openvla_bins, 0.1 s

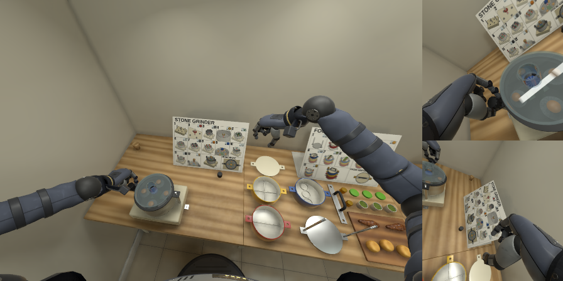R 200 -1 608, 0 66 75, -71 -53 47, 27, tips 14 18 124, 15 75 126, 6 44 74, -10 40 66, -22 39 60. L -353 201 697, 1 67 75, -11 74 -66, 5, tips 1 -31 125, 29 -58 125, 7 -44 70, -10 -42 62, -22 -40 56. Base. Head 0 49. Camera 833, 0 -66 -75

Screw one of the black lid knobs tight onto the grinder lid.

128 128 128 128 128 128 72 128 128 128 128 128 128 128 128 128 128 128 128 128 128 128 128 128 128 128 128 128 23 130 130 128 126 126 128 128 128 128 128 128 128 128 128 128 128 128 128 128 128
